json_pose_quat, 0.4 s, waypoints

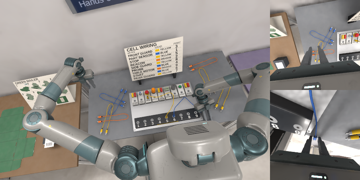R 288 -289 19, -65 -19 -74, 28 -96 0, 27. L 599 480 277, 0 0 -100, 1 -100 0, 26. Base. Camera 29 108 1163, 47 7 -88, -13 -98 -15
{"right": {"position": [0.288, -0.289, 0.019], "rotation": [0.050, 0.924, 0.131, -0.356], "gripper": 0.027}, "left": {"position": [0.599, 0.480, 0.277], "rotation": [0.000, 1.000, 0.003, 0.001], "gripper": 0.026}, "base": [0.000, 0.000, 0.000]}

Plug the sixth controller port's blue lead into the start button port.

{"right": {"position": [0.286, -0.289, 0.015], "rotation": [0.050, 0.924, 0.130, -0.356]}, "left": {"rotation": [0.002, 1.000, 0.000, 0.001]}}
